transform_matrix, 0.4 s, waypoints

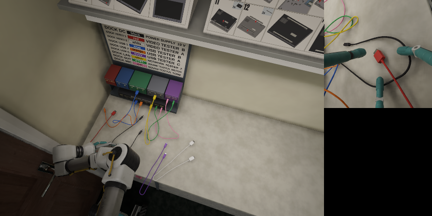R 488 29 40, 49 -56 -67, -44 50 -74, 66, tips 0 -31 199, 35 26 201, -35 25 201. Base. Camera 300 -313 1097, 44 15 -88, 34 -94 1
matrix: -0.754 -0.439 0.488 0.488 -0.656 0.505 -0.561 0.029 -0.001 -0.743 -0.669 0.040; gripper: 0.066; thumb: 0.000 -0.031 0.199; index: 0.035 0.026 0.201; middle: -0.035 0.025 0.201
base: 0.000 0.000 0.000

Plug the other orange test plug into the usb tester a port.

matrix: -0.540 -0.592 0.599 0.502 -0.842 0.370 -0.393 0.066 0.010 -0.716 -0.698 0.071; gripper: 0.050; thumb: 0.000 -0.031 0.200; index: 0.027 0.016 0.200; middle: -0.027 0.016 0.200
